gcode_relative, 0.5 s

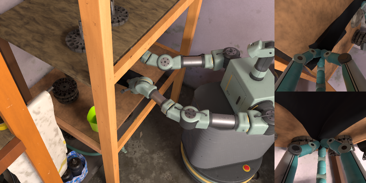R 758 -445 689, 56 -1 -83, 55 75 36, 4, tips 0 -9 146, 11 3 146, -5 8 147. L 595 -265 688, 13 -66 -74, 67 -49 56, 1, tips 0 8 146, 5 -1 147, -12 -5 148. Camera 817 760 1920, -15 -61 -77, -98 21 3

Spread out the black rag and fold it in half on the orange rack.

T1 G91 G1 X37.6 Y39.7 Z-55.9 A-4.6 B-4.0 C-1.5 S23.2
T2 G91 G1 X35.8 Y38.0 Z-55.7 A8.1 B-8.7 C8.1 S25.7
